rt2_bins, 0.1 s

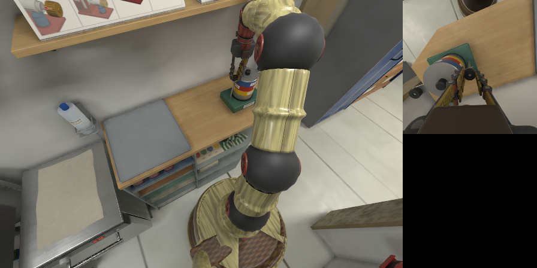R 580 -323 224, 5 0 -100, 29 96 1, 29. Base. Camera 39 156 775, 47 -24 -85, -46 -89 0

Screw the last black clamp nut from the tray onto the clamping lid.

0 128 128 128 128 128 128 174 128 128 128
